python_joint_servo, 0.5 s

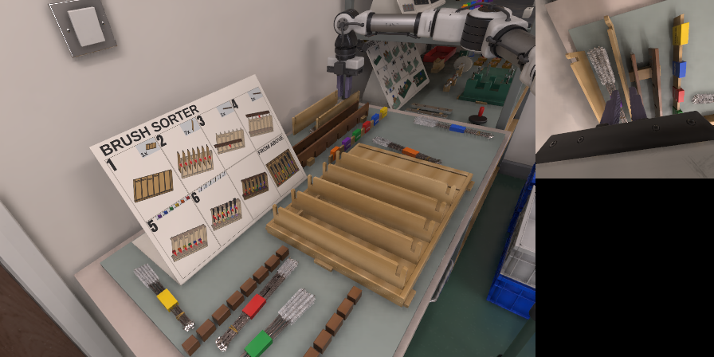R joints 57 96 -92 66 -84 91 -81, 827 -258 903, 0 0 -100, -100 0 0, 17. Torso joints 598. Base. Camera 312 673 1308, 58 -57 -58, -75 -65 -10
arm.servo_j([0.990, 1.677, -1.597, 1.148, -1.463, 1.589, -1.412])
arm.gripper.move(0.017)
torso.move(0.598)
base.move(0.000, 0.000, 0.000)

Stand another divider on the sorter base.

arm.servo_j([0.993, 1.635, -1.626, 1.155, -1.490, 1.545, -1.411])
